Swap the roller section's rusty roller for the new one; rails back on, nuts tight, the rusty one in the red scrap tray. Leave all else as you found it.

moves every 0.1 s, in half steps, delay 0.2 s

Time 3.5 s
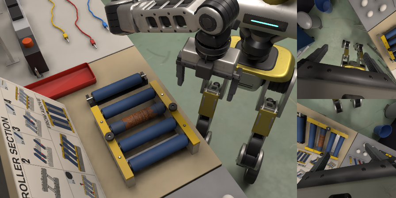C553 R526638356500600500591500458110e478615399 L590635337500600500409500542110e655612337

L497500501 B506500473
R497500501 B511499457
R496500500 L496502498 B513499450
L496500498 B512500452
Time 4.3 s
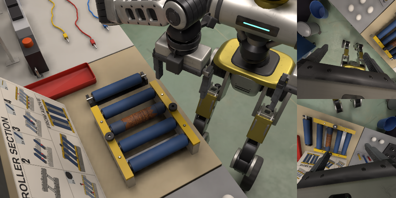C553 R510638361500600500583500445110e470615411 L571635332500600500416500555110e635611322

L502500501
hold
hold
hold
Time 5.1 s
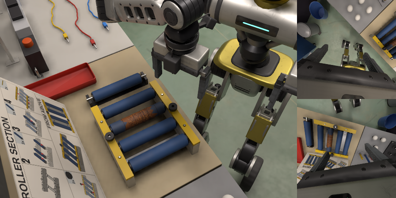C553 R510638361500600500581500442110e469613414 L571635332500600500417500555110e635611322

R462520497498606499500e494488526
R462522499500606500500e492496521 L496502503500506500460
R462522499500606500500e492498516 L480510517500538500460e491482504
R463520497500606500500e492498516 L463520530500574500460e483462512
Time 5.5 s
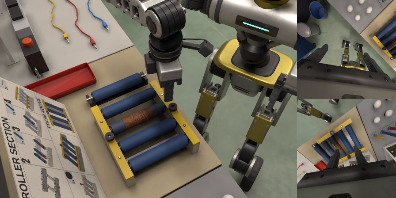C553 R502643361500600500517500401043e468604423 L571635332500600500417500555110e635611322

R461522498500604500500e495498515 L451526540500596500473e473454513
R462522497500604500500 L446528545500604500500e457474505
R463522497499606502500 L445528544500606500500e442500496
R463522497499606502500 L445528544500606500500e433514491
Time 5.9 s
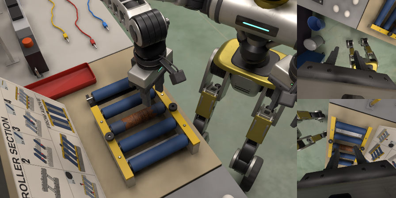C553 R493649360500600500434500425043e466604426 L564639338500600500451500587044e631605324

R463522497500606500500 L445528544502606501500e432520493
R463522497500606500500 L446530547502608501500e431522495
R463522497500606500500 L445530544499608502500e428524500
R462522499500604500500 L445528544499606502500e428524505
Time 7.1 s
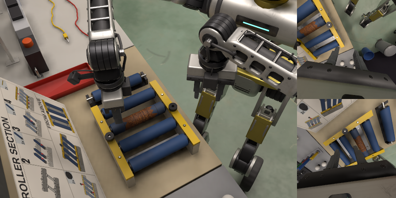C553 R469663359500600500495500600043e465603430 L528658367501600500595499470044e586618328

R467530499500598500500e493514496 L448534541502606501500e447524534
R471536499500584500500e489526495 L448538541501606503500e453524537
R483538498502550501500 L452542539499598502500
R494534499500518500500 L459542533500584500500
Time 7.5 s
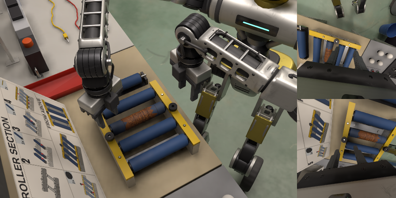C553 R461669358500600500566500575043e464605430 L516664376501600500545500411044e574623335

R502522501 L476542522502552501500
R502508501 L492540507
R501500498 L500524500499502502500
hold
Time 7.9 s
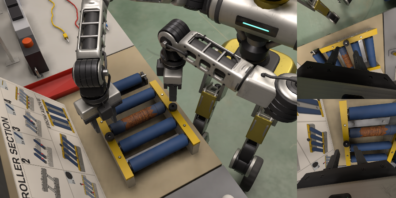C553 R459676358501600500581499559043e463608429 L508672383501600500490500401044e566629341

L500500500
hold
R500504500500506500500 L501504498500504500500
R500530500500528500500 L500530500500522500500
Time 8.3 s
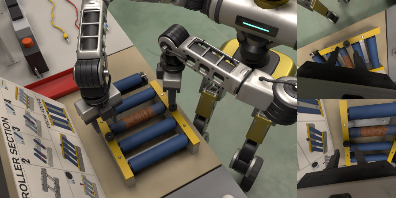C553 R459676358501600500581500559043e463608429 L508677383500600500486500401044e566630341

R501558498502550501500 L500558500500540500500
R499570497502548501500 L500568500500540500500
R499562497499536502500 L500562500500530500500
R499540502499520502500 L501540503500516500500
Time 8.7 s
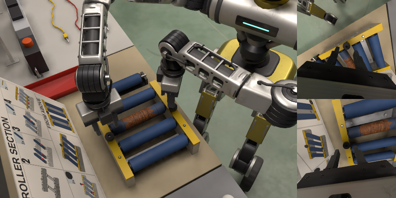C553 R459683358500600500591500542043e463610428 L508683383500600500471500404044e566634341

R499518502500506500476 L500518500500504500476
L500504500
hold
L500500500
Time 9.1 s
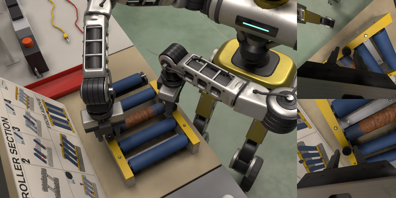C553 R459692358499600500597500526042e463613426 L508692383500600500458500409044e566639341

hold
R498500499500500500492
L500500500500500500492
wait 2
R498500499498450499500 L500500500500452500500e500496500
R498500499498402499500 L500500500500402500500e500496500
R498502499500382500500 L498500499500382500500e500498500
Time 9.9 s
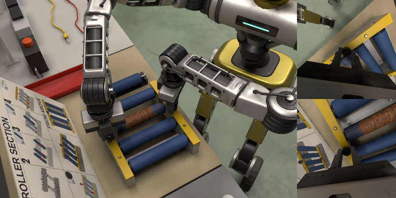C553 R459692358500600501595500530026e463613426 L508692383500600500462500408026e566639341

R498502499500380500500 L498500499500382500500e500502500
R498502499500380500500 L500500500500382500500e500504500
R500502500500380500500 L500500500500380500500e500504500
R500502500500380500500 L500500500500380500500e500504500
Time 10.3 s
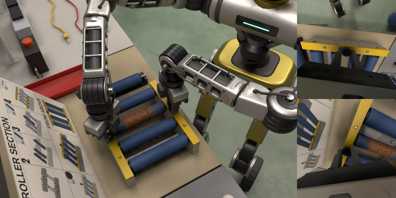C553 R459692358500600500539500592026e461616427 L508692383500600500545500411026e566639341

R500502500500380500500 L499500502500380500500e499506502
R499502502500382500500 L499500502500382500500e499506502
R499502502500382500500 L497500501500382500500e500502500
R499502502500380500500 L497500501500382500500
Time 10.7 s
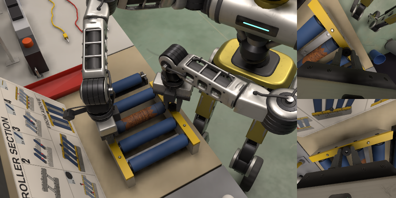C553 R459692357500600500453500588026e460619427 L508692383500600500598500479026e566640341

R499502502500380500500 L497500501500380500500
R499502502500380500500e496504503 L497500501500380500500
R498502504500380500500e498502504 L497500501500380500500
R498502504500380500500e498506504 L497500501500382500500
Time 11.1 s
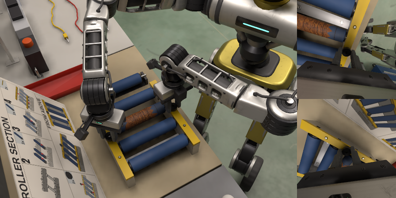C553 R459692357500600500402500519026e460622428 L508692383500600500578500562026e566641341

R498502504500382500500e496510503 L497500501500382500500
R496502503500382500500e496508503 L496500500500380500500
R496502503500380500500e497508501 L496500500500380500500
R496502503500380500500e499508502 L496500500500380500500
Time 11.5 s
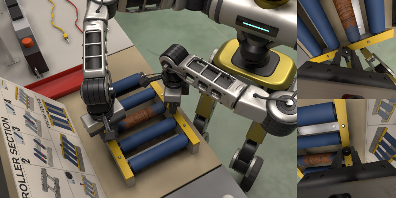C553 R460692357500600500417500445026e459623428 L508692383500600500513500599026e567642341

R495502502500380500500e499508502 L496500500499382502500
R495502502500382500500e498508504 L496500500499382502500
R495502502500382500500e497506501 L496500498500380500500
R495502502499380502500 L496500498500380500500
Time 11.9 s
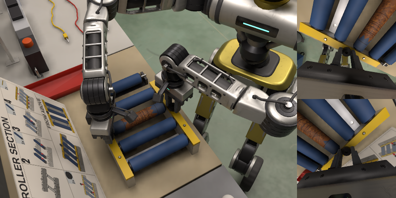C553 R460692358501600500502500400026e459624429 L508692383500600500424500565026e566644341

R496502500499380502500 L496500498500380500500
R496502500500382500500 L496500498500380500500
R496502500500398500514 L496500498498398499515
R496502500500480500513 L498500499498480499512
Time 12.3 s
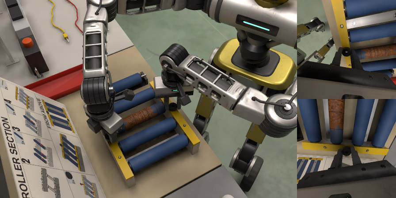C553 R460692358500600500579500438026e458626429 L508692383500600500402500481026e567646342

R498502499500568500500e503492499 L498500499500568500500
R501498498500612500500e504488497 L500500500500612500500
R501498498500620500500e501490498 L501500498500620500500e500484496
R500500500500620500500 L500500500500620500500e502482496
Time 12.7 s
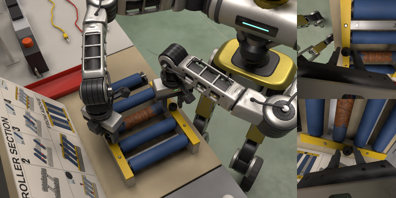C553 R459692358500600500576500435039e458626429 L508692383500600500401500486038e566647342

R500502500500620500500 L500502500500620500500
R500500500500620500500 L500500500500622500500
R500500500500620500500 L501500498500622500500
R500500500500620500500 L500500500500620500500
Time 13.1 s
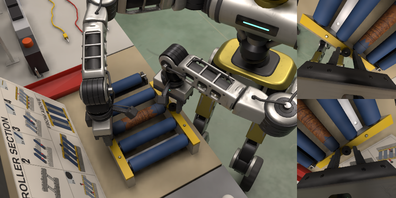C553 R459692358500600500497500400039e459624429 L508692383500600500427500568038e566644341

R500500500500620500500e503490499 L500500500500620500500
R500500500500622500500e503486499 L500500500500620500500e498486499
R500500500500620500500 L500500500500620500500
R500500500500620500500 L500500500500620500500
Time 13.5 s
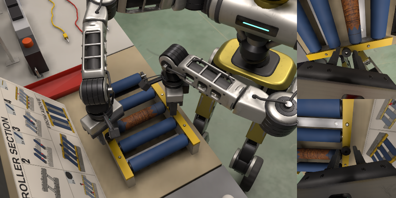C553 R459692358500600500420500440039e459623429 L508692383500600500508500600038e567643341

R500500500500620500500 L500502500500620500500
R500500500500620500500 L500500500500620500500
R500500500500620500500e504486496 L500500500500620500500
R500500500500620500500 L500500500500620500500
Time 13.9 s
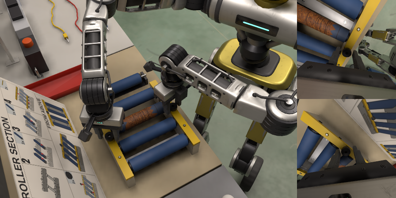C553 R459692358500600500403500525039e459622428 L508692383500600500583500556038e567641341

R500498500502620501500 L500500500500620500500e497488501
R502500501500620500500 L500500500499620502500
R500500500500620500500 L500500500499620502500
R500500500500620500500e505486494 L500500500500620500500
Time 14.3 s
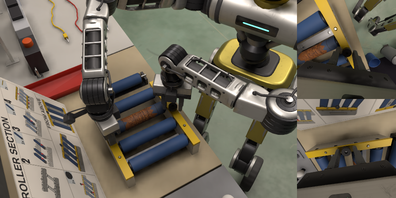C553 R459692358500600500459500591039e460619428 L508692383500600500596500471038e566640341

R500500500500622500500e506482492 L500500500500622500500
R500500500500620500500 L500500500500622500500
R500500500500612500481 L500500500500612500481
R500500500500570500500 L500502500500570500500
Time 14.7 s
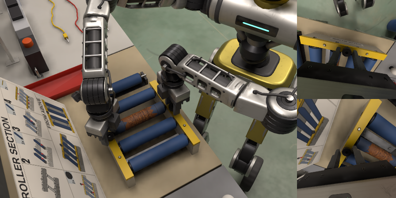C553 R459692358500600500536500593039e461617427 L508692383500600500547500411038e566639341

R500500500500516500500 L500500500500516500500
R499500497500454500500 L500500500500454500500
R499500497500406500500 L500500500500404500492e500498500
R499500497500384500490 L500500500500384500500e500498500
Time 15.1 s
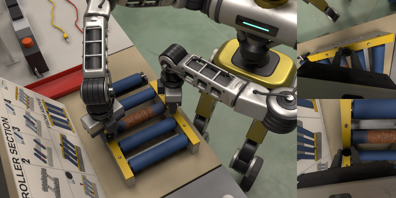C553 R459692358500600500574500567026e462615427 L508692383500600500501500400026e566639341

R500500500500378500500 L500500500500380500500
R500500500500378500500 L499500502500380500500
R500500500500380500500 L499500502500380500500e500502500
R502500501500380500500 L499500502500380500500
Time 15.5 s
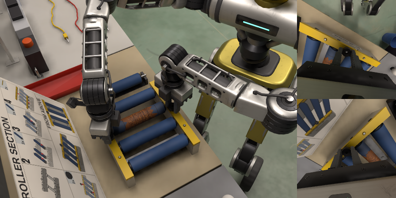C553 R459692358500600500498500600026e460618427 L508692383500600500576500435026e566639341

R501500503500380500500e498506504 L499500502500380500500
R501500503500380500500e498504504 L497500501500380500500
R501500503500380500500e496506503 L497500501500380500500
R498500504500378500500e496508503 L497500501500378500500
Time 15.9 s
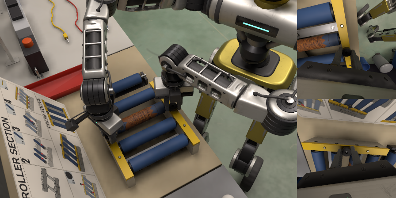C553 R459692357500600500421500562026e460620428 L508692383500600500598500519026e566640341

R498500504500378500500 L497500501500378500500
R498500504500380500500 L496500500500380500500
R497500505500380500500 L496500500500380500500e499504502
R496500504500380500500 L496500500500380500500e499502502
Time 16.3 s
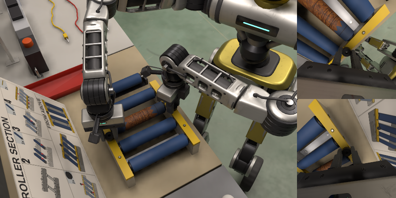C553 R459692357500600500403500476026e459622428 L508692383500600500547500588026e567642341

R496500504500380500500 L496500500500380500500e499506502
R494500504500380500500 L496500500500378500500e499508502
R494500504500380500500 L494500499500378500500e499508502
R495500502500382500500 L495500497500380500500
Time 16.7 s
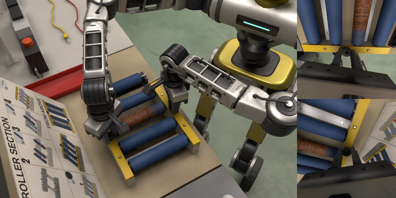C553 R460692357501600500458500409026e459624429 L508692383500600500461500592026e567643341

R493500501500382500500 L495500497500380500500
R493500501499380502500e499502502 L495500497500378500500
R493500501499380502500e499500502 L496500498500378500500
R494500499499380502500e499502502 L496500498498380499500
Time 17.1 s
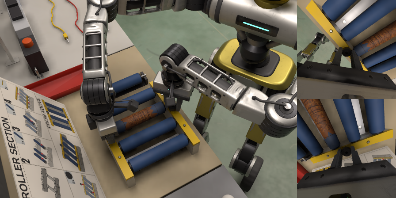C553 R460692358501600500544500410026e458626429 L508692383500600501404500527026e566645341

R494500499499388502500e499504502 L497500496498388499500
R495500497500430500500 L497500496500428500500
R496500498500474500500
L499500497500496500500
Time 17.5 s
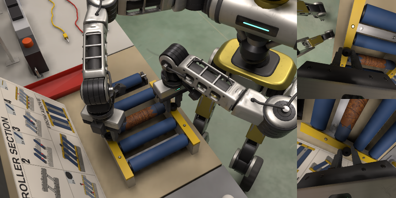C553 R460692358500600501596500472026e458626429 L508692383500600500415500447026e566647342

hold
hold
R500500500500500500500
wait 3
R498500499499552502514 L499500497500550500514
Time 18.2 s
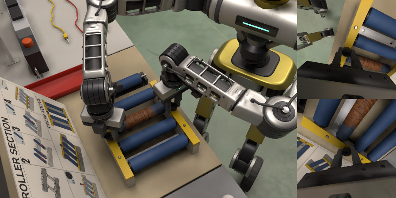C553 R460692358500600501597500477026e458627429 L508692383500600500418500443026e566648342

R497500496499600502512 L499500497500600500513
R496500498499618502500 L500500500500620500500
R498500499500618500500 L500500500500620500500
R500500500498620499500e502490501 L500500500500620500500e502484496
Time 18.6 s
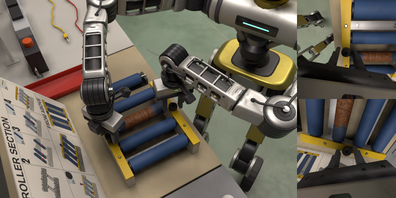C553 R459692358500600501576500435038e458626429 L508692383500600500401500486039e566647342

R500500500498620499500e502486501 L500500500500620500500e500482496
R500498500500620500500 L500500500500620500500
R500498500500618500500 L500500500500620500500
R500500500500618500500 L500500500500620500500
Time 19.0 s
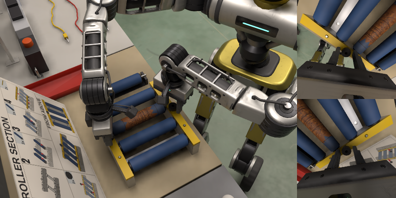C553 R459692358500600500498500400038e459625429 L508692383500600500427500568039e566644341

R500502500500620500500 L500500500500620500500
R500500500500620500500 L500500500500620500500e501488498
R500500500500618500500 L500500500500620500500e501486498
R500500500500618500500 L500500500500620500500
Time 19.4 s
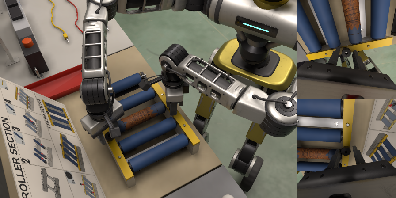C553 R459692358500600500421500439038e459624429 L508692383500600500508500600039e566643341

R500500500500620500500 L500500500500620500500
R500500500500620500500e504488497 L500500500500620500500
R500500500500618500500e504484496 L500500500500620500500
R500500500500618500500 L500500500500620500500
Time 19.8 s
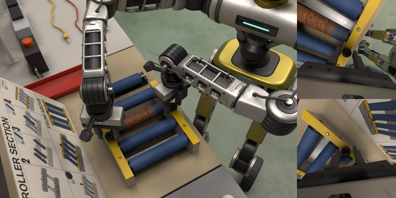C553 R459692358500600500403500523038e459622428 L508692383500600500582500557039e566641341

R500500500500620500500 L500500500500620500500
R500500500500620500500 L500500500500618500500
R500498500500618500500 L500500500499618502500e501490498
R500500500500618500500 L500500500499620502500
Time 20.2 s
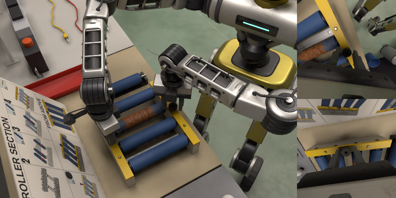C553 R459692358500600500446500584038e460620428 L508692383501600500598499482039e566640341

R500500500500620500500e507484495 L500500500500620500500
R500500500500620500500 L500500500500620500500
R500500500500610500481 L500498500500612500481
R502500501500568500500 L500498500500570500500
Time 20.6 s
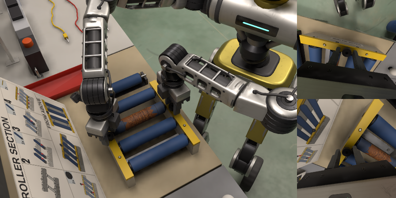C553 R459692358500600500542500591038e461617427 L508692383500600500538500408039e566639341

R500500500500516500500 L500500500500516500500
R498500499500454500500 L500500500500454500500e500496500
R498500499500406500500 L500500500500406500491e500496500
R498500499500384500500 L500500500500384500500
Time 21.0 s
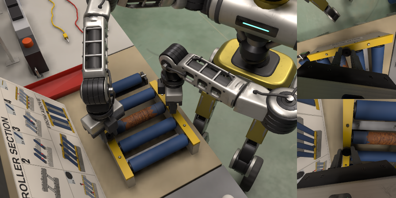C553 R459692358500600500570500571026e461616427 L508692383500600500503500400026e566639341

R500500500500380500490 L500500500500380500500
R500500500500380500500 L500500500500380500500
R500500500500378500500 L499500502500380500500e500500500
R500500500500378500500e498506504 L499500502500380500500
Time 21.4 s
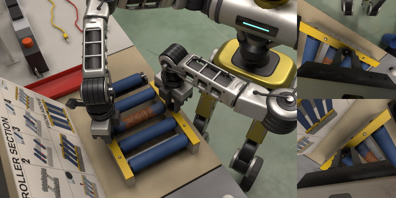C553 R459692358500600500494500600026e460618427 L508692383500600500577500436026e566639341

R499500502500380500500e498504504 L499500502500380500500
R499500502500380500500e496506503 L497500501502378501500
R499500502500380500500e496508503 L497500501500378500500
R499498502500380500500 L497500501500380500500
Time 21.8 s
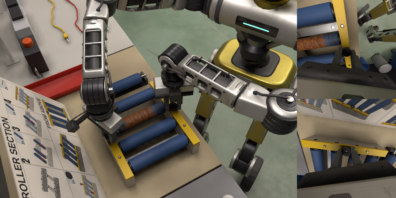C553 R459692357500600500418500557026e460620428 L508692383501600500598500520026e566640341

R498500504500380500500 L497500501499380502500
R498500504500380500500 L497500501499380502500
R496500503500380500500 L496500500500380500500
R496500503500380500500 L496500500499380502500
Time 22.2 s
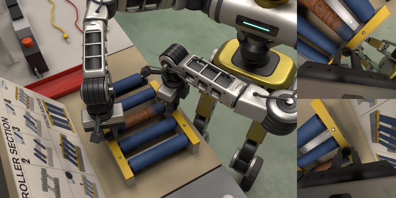C553 R459692357500600500404500472026e459622428 L508692383500600500545500589026e566641341

R496500503500380500500e499502502 L496500500499378502500
R496500503500380500500e500500500 L496500498499378502500
R495500502500380500500 L496500498499380502500e500504500
R495500502500380500500 L496500498500380500500e500504500
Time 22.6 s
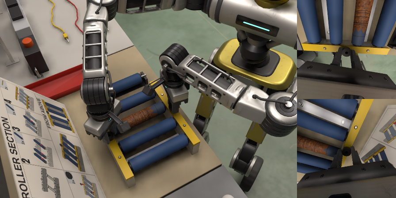C553 R460692357500600500462500407026e459624429 L508692383500600500458500591026e566643341

R495500502500380500500 L496500498499380502500e499506502
R495500502500380500500 L496500498499378502500e499510502
R496500500500380500500 L496500498500378500500e499510502
R496500500500380500500 L496500498500380500500
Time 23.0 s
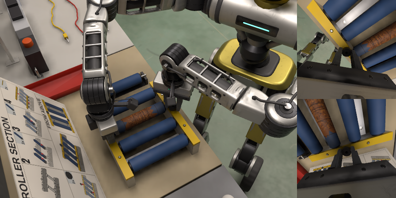C553 R460692358501600500549500413026e459625429 L508692383500600500403500525026e566645341

R496500500500396500515 L496500498500396500514
R496500500500480500512 L497500496500478500513
R498500499500570500500e501490498 L498500499500568500500
R501500498500612500500 L500500500500612500500
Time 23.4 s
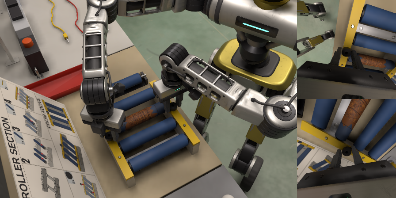C553 R459692358500600501596500470041e458627429 L508692383500600500413500451040e566647342

R501498498499620502500 L500500500500620500500
R500500500500620500500 L501500498500620500500
R500500500500620500500 L500500500500620500500
R500500500500620500500e502490501 L502500501500622500500e499486497
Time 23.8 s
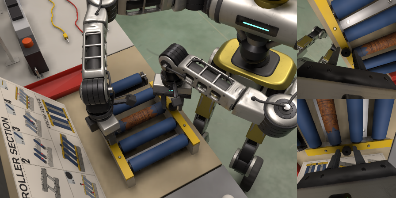C553 R459692358500600500545500411038e458626429 L508692383500600500404500528039e566645342

R500500500500620500500e502486501 L500500500500622500500e499484497
R500500500500620500500 L500500500500620500500e501488498
R500500500500620500500 L500500500500620500500
R500500500500620500500 L500500500500620500500
